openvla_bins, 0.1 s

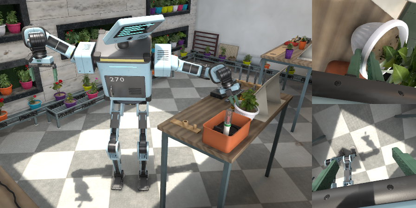R -597 -134 1382, -1 90 44, -100 -2 1, 110. L 485 3 1571, 42 89 20, 79 -24 -56, 14. Base. Camera 807, 1 -90 -44

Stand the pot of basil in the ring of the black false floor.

128 128 128 128 128 128 255 128 127 128 128 128 128 0 128 128 128
